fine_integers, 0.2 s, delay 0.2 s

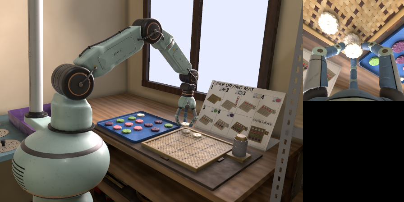R 592 -44 876, -1 1 -100, -18 98 1, 46, tips 0 -31 146, 27 16 147, -27 16 147. Base. Camera -440 -858 1349, 67 70 -26, 73 -69 2
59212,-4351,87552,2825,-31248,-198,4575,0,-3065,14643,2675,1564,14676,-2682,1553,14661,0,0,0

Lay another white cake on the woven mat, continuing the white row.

58898,-14109,87406,2815,-31243,-126,3080,0,-2146,14326,1462,857,14198,-1524,913,14226,-5,-1,0
